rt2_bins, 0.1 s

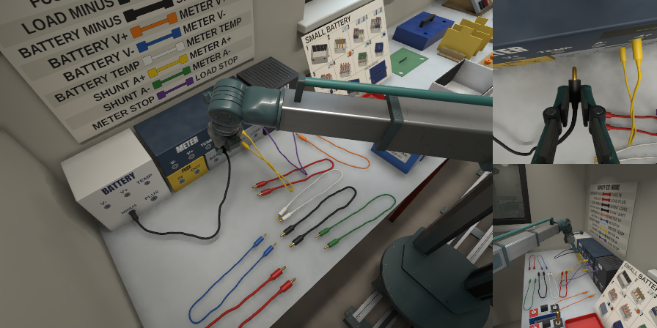R 574 -672 152, -4 -36 -93, -99 12 0, 14. Base. Camera 789 -235 700, -33 -51 -80, -79 61 -6

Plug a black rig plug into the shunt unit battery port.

0 128 126 112 128 127 131 255 128 128 128
